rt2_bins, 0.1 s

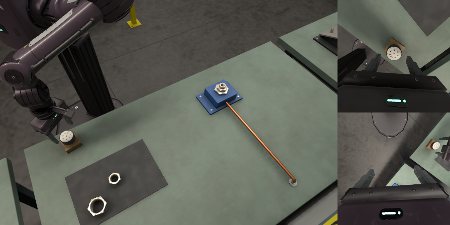R 375 24 1197, 0 0 -100, 0 100 0, 110. L 360 307 948, -1 0 -100, 100 -4 -1, 70. Base. Camera 598 789 1642, -52 -20 -83, -35 94 0

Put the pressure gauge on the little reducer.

0 128 128 128 128 128 128 0 128 128 124 128 128 128 93 128 128 128
